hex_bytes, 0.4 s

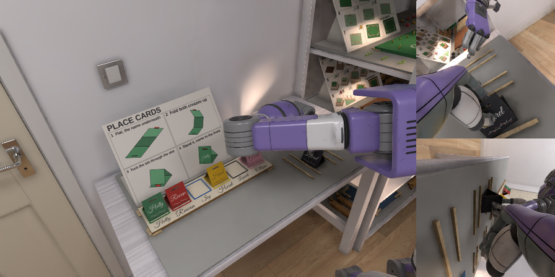R 481 659 904, -52 50 69, -78 4 -62, 0, tips 22 44 81, 17 47 124, 6 44 74, -10 40 66. L 337 677 808, -4 100 -3, -80 -5 -60, 16, tips 15 -30 124, 21 -61 125, 4 -61 125, -13 -57 121. Base. Camera 1531, -5 58 81, 100 9 0

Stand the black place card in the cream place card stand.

800800800800800800FFF8008008008008008008008008008008008008018077A8800800800FFF800800800800800800800800800800800800800800800
